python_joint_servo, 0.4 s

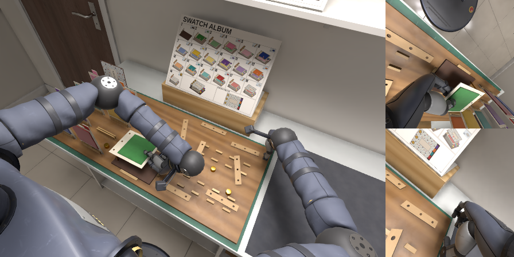R joints 68 46 -82 79 54 -49 40, 665 -278 66, 0 0 -100, 100 7 0, 30, tips 16 16 107, 16 78 107, 6 43 74, -10 40 66, -21 39 59. L joints 81 -4 -115 88 78 -115 -6, 402 90 99, 19 98 -7, 4 7 100, 1, tips 16 -40 124, 23 -56 125, 7 -55 125, -10 -42 56, -22 -42 51. Torso joints 706. Base. Camera 92 -241 748, 58 29 -76, 48 -87 3
right.servo_j([1.195, 0.809, -1.429, 1.384, 0.939, -0.853, 0.692])
right.gripper.move(0.030)
right.move_thumb(0.016, 0.016, 0.107)
right.move_index(0.016, 0.078, 0.107)
right.move_middle(0.006, 0.043, 0.074)
right.move_ring(-0.010, 0.040, 0.066)
right.move_little(-0.021, 0.039, 0.059)
left.servo_j([1.413, -0.063, -2.001, 1.538, 1.357, -2.001, -0.107])
left.gripper.move(0.001)
left.move_thumb(0.016, -0.040, 0.124)
left.move_index(0.023, -0.056, 0.125)
left.move_middle(0.007, -0.055, 0.125)
left.move_ring(-0.010, -0.042, 0.056)
left.move_little(-0.022, -0.042, 0.051)
torso.move(0.706)
base.move(0.000, 0.000, 0.000)

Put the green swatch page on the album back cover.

right.gripper.move(0.031)
right.move_thumb(0.016, 0.015, 0.107)
right.move_middle(0.006, 0.043, 0.075)
right.move_ring(-0.010, 0.040, 0.067)
right.move_little(-0.021, 0.039, 0.060)
left.servo_j([1.403, -0.068, -2.010, 1.525, 1.354, -1.999, -0.113])
left.gripper.move(0.000)
left.move_thumb(0.017, -0.057, 0.117)
left.move_index(0.022, -0.046, 0.121)
left.move_middle(0.005, -0.046, 0.120)
left.move_ring(-0.011, -0.042, 0.056)
left.move_little(-0.021, -0.042, 0.051)
